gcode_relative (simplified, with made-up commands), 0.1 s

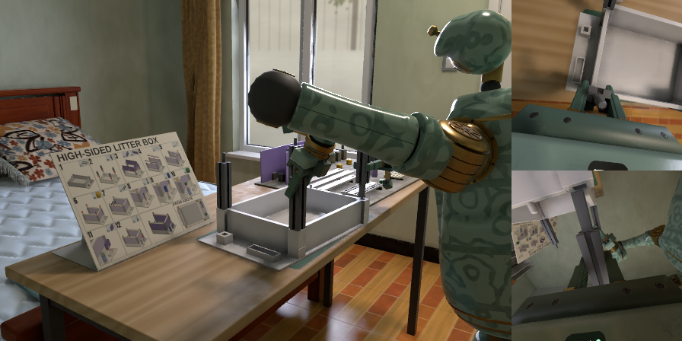R 481 -157 961, -1 100 -1, -100 -1 0, 29. L 480 172 954, 47 1 -88, 0 -100 -1, 30. Base. Camera -174 1043 1265, 65 -72 -23, -74 -67 0

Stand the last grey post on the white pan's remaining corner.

T1 G91 G1 X0.0 Y0.0 Z0.0 A0.0 B0.0 C0.0 S0.0
T2 G91 G1 X-0.5 Y0.0 Z0.0 A0.0 B0.0 C0.0 S55.6
